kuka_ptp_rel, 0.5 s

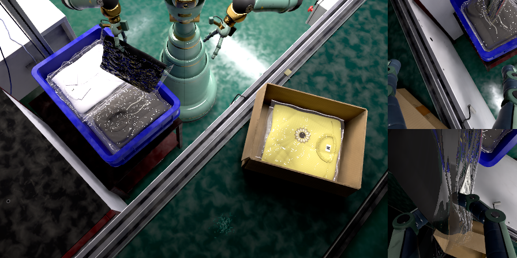R joints 88 67 -49 122 90 -99 -110, 372 -216 614, 43 14 -89, -87 31 -37, 1, tips 0 -8 96, 0 4 95. L joints 112 53 -75 112 103 -69 71, 408 78 671, 42 -55 -72, -90 -22 -37, 83, tips 0 50 97, 0 -50 96. Torso joints 385. Camera 974 -11 1486, -33 4 -94, 2 100 4

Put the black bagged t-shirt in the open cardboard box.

R: PTP_REL {A1 0.27, A2 -12.21, A3 -2.30, A4 -2.68, A5 -2.52, A6 6.86, A7 0.10}
R: GRIP(0.0)
R: SET_index({index_x 0.0, index_y -1.1, index_z -0.7})
L: PTP_REL {A1 -1.19, A2 -5.38, A3 1.19, A4 1.53, A5 1.49, A6 2.29, A7 -1.42}
SET_torso({t1 1.5})
